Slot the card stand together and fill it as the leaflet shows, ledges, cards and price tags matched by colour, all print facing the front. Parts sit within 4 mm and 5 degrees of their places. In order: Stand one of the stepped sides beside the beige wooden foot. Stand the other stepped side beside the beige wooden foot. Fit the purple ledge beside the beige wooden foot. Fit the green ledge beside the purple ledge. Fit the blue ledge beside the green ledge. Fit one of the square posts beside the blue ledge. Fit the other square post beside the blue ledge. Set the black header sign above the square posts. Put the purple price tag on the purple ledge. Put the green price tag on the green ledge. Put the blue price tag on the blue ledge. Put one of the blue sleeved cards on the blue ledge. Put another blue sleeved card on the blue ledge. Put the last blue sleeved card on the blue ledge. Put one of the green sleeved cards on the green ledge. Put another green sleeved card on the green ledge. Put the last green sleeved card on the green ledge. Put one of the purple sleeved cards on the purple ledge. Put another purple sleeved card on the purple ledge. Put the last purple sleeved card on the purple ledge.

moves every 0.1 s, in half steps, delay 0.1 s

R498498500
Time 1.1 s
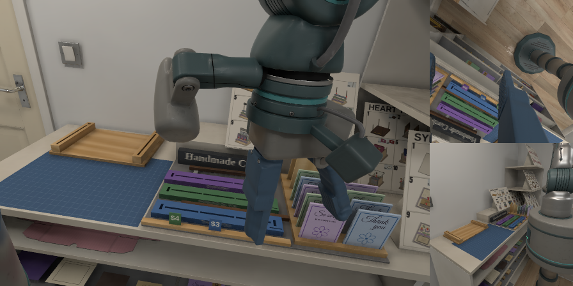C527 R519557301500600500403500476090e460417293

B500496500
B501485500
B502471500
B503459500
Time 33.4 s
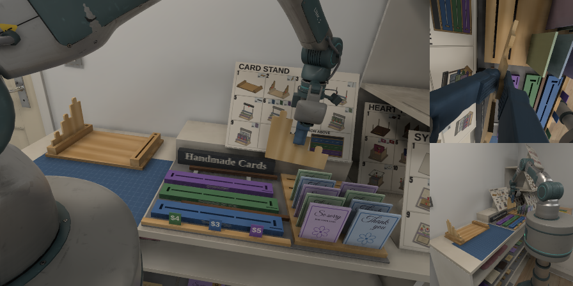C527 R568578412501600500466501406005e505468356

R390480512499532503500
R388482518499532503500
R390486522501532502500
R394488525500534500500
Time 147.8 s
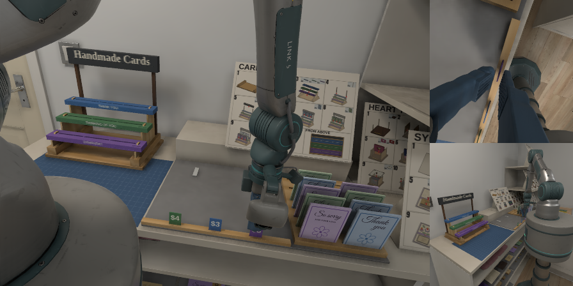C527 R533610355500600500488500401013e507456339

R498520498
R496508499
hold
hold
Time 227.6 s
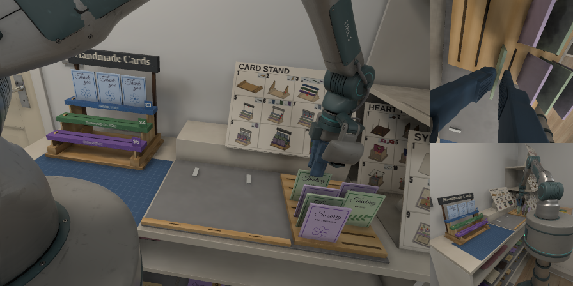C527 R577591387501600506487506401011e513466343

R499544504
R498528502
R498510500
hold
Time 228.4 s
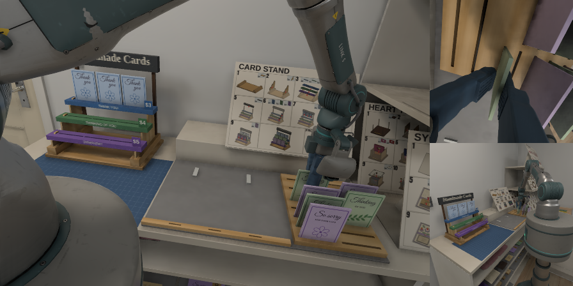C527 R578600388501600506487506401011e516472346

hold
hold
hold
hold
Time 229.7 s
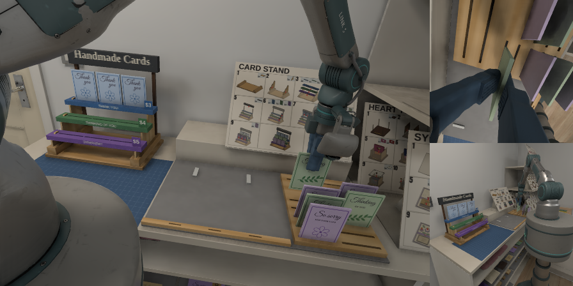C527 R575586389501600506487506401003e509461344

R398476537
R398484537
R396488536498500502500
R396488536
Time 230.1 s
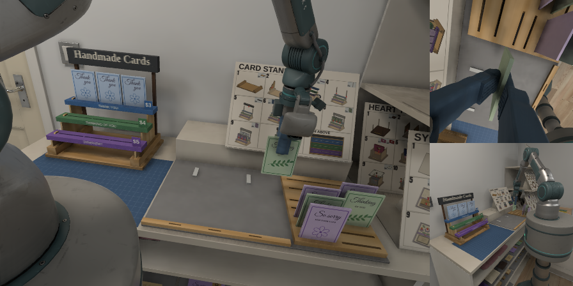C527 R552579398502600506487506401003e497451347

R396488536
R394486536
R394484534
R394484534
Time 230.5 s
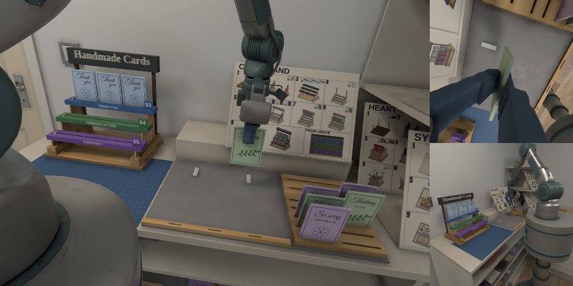C527 R529577406501600505487505401003e484445351

R394486534498500502500
R392486534
R390486535
R392484537
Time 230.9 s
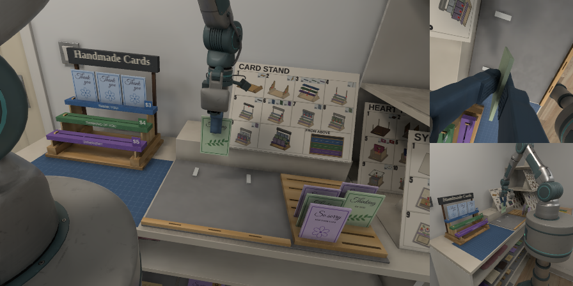C527 R506575414501600504487504401003e472441354

R392482535498500502500
R392482535
R392482537
R394484538
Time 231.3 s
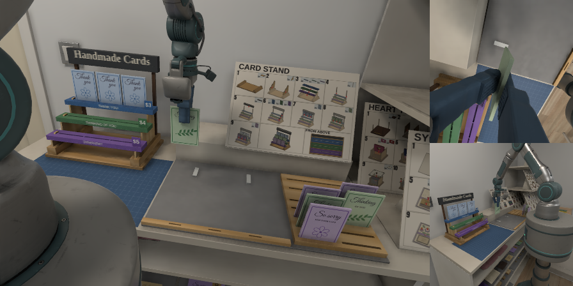C527 R482571422501600503487503401003e460439357

R396484538500500502500
R394486538
R394488536
R394490537500500502500
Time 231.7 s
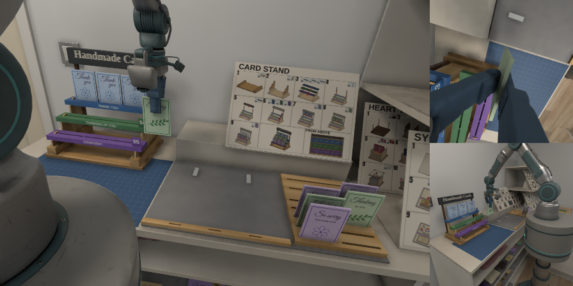C527 R459569431501600502487502401003e448440360

R394490535498500502500
R394488537
R394488537
R394490535
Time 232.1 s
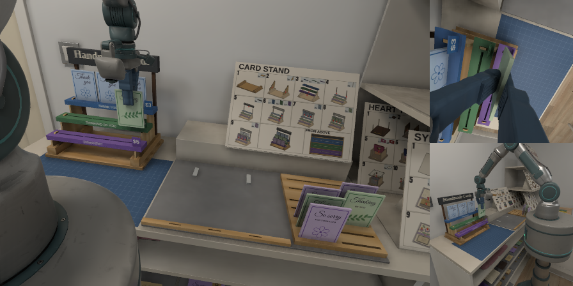C527 R436567440501600501487501401003e438443364

R396490536500500500500
R396490536
R396486538500500502500
R398484538
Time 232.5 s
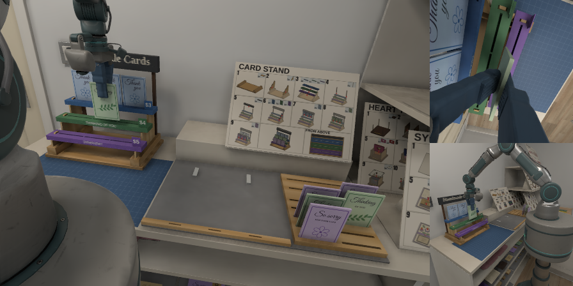C527 R413565448502600500486501401003e426448369

R406488537500500502500
R414496534
R433508526
R454518515
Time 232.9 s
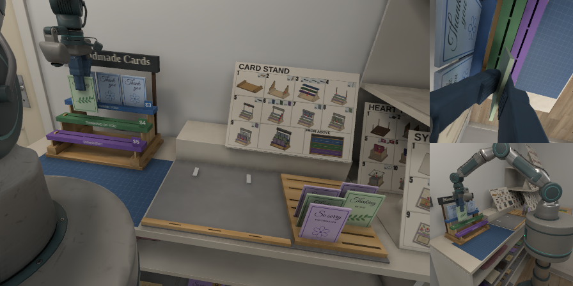C527 R392563457501600500486500401003e416457374

R478520505
R494516501
R502508498
hold
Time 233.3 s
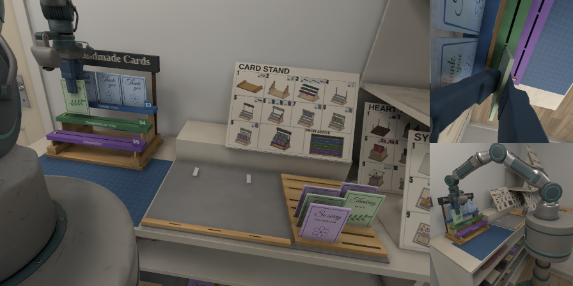C527 R385568459501600500486500401003e413462377

hold
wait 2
R504498497
hold
hold
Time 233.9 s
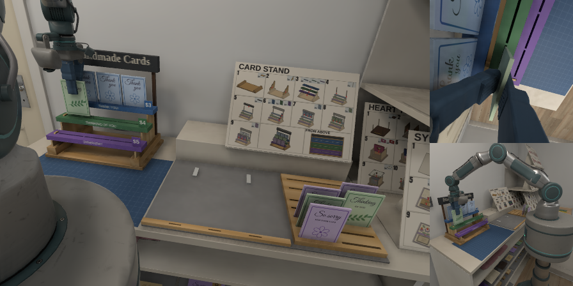C527 R385568459501600500486500401003e413462377

hold
R502498500
R502500500498500502500
R504504499
R504506497
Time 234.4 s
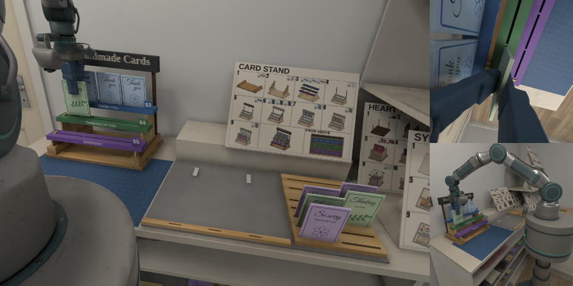C527 R386568459500600500486500401003e413463377

R501504496502500500500
R501504496
R502502498
R502504498
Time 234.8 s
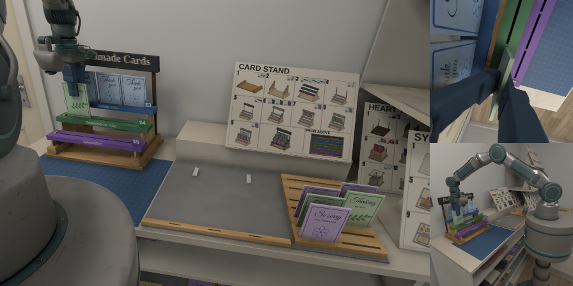C527 R386570459500600500486500401003e413463377

R502506498
R502506498
R502506498
R502506498
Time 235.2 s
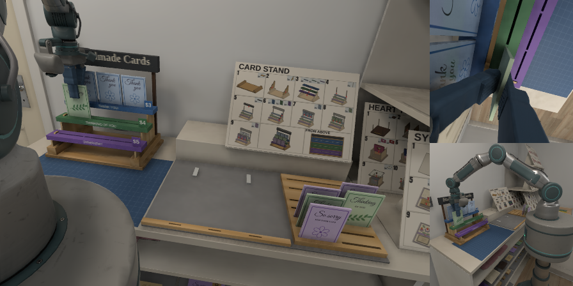C527 R386572459500600500486500401003e413464378

R502506498
R502506498
hold
R502498498
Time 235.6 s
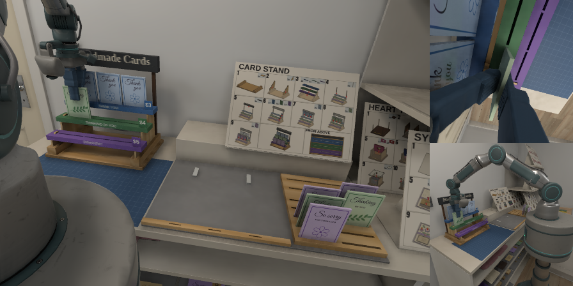C527 R386573459500600500486500401003e413464378

hold
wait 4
R502498498500500500507
hold
R501496496500500500514
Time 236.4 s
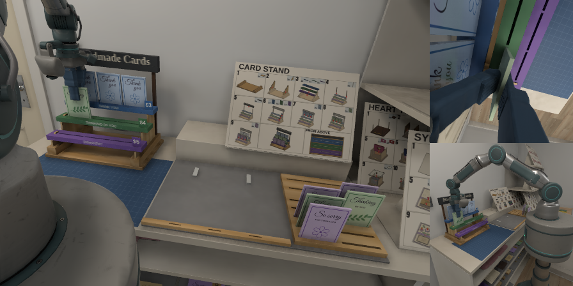C527 R386573459500600500486500401003e413464379

R501496496500500500507
R499496496
R499498494
R501496492
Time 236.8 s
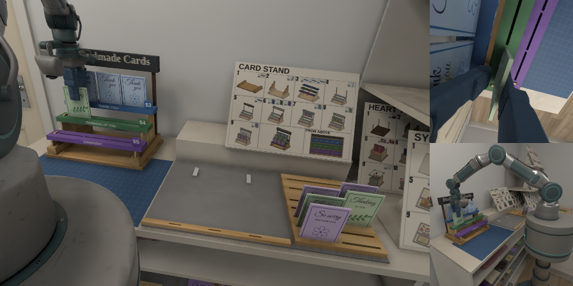C527 R386573459500600500486500401013e413464378

R501488494
R501476496
R499460496
R501446496
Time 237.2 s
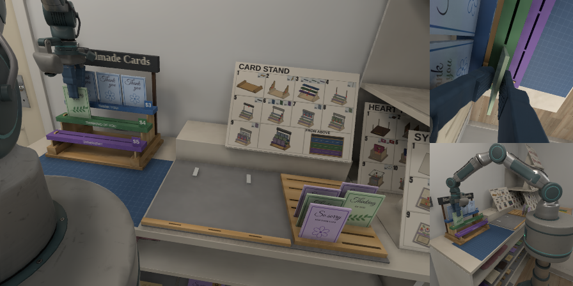C527 R386570458500600500486500401013e413463377

R501440496
R504444497500500500503
R515454492500500500503
R534466481500500500503
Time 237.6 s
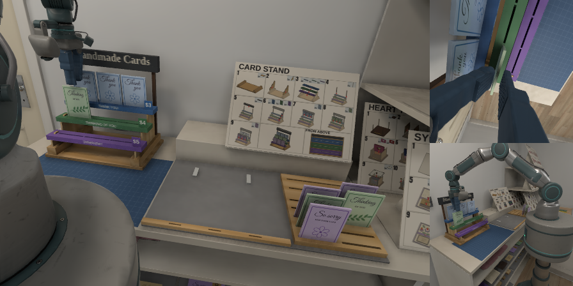C527 R386558458500600500486500401015e414458374

R562480465500500500495
R587492454
R598502448
R600510446
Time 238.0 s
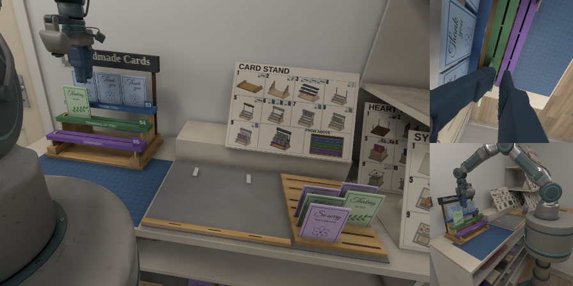C527 R401555450500600501486500401011e421449368

R600512446
R598512448502500498500
R598512448
R596512447
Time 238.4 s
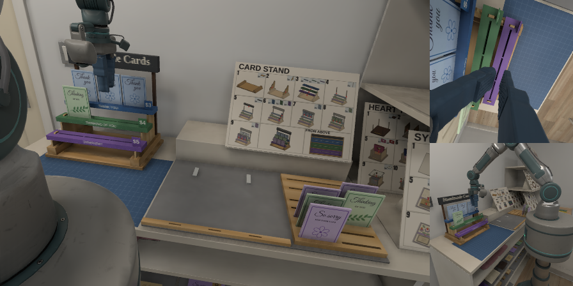C527 R420558440500600501487501401011e431440361

R598512446
R600512446
R600510446
R598508448502500498500
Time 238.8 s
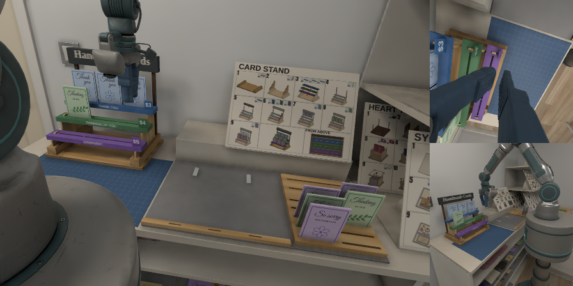C527 R444562428500600502487502401011e441436355

R596508449
R594510447
R594510447
R594510449500500498500
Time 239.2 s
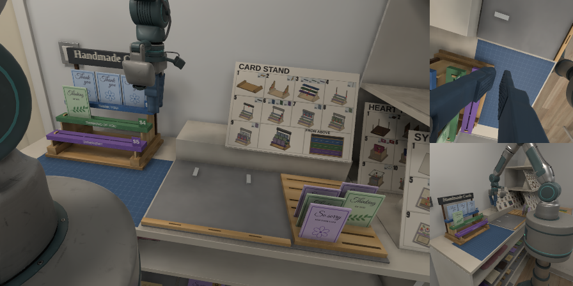C527 R466564417500600503487503401011e450433349

R596510447
R599508444502500498500
R599508444
R596510449
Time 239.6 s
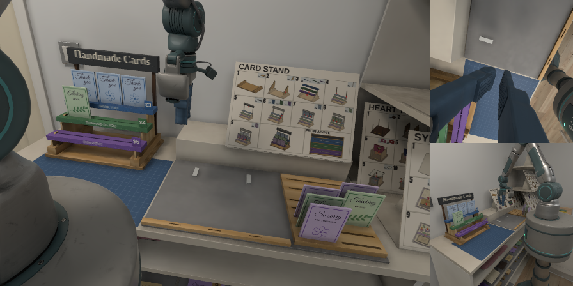C527 R484567407500600503487503401011e460432345

R596512451
R596512451
R596512449502500498500
R598510447
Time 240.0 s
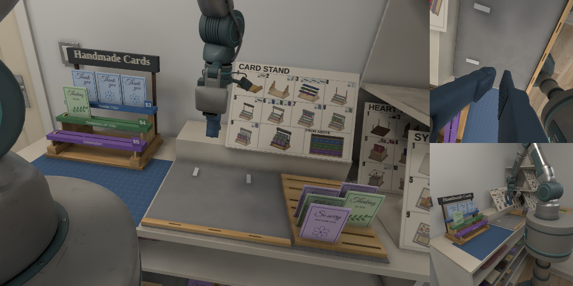C527 R508570394499600504487504401011e470433342

R598510445
R598512445
R598512447
R598510449
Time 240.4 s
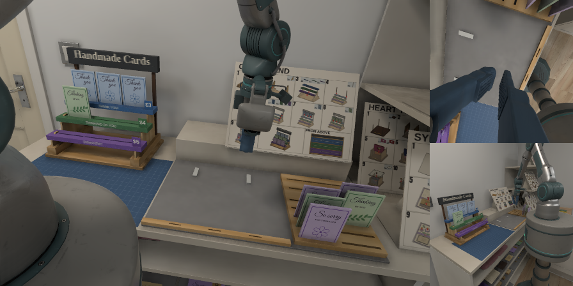C527 R530573383500600505487505401011e482436338

R596510451501500496500
R596510451
R598512449
R598514447
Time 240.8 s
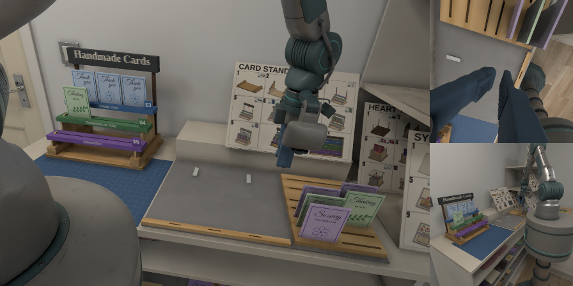C527 R551576372500600506487506401011e494441333

R589516452
R577520458
R558526468
R542528478
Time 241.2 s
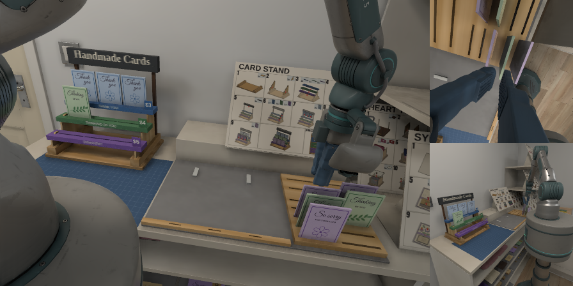C527 R570581362500600506487506401011e506449329

R521524491
R506518497
hold
R498502498
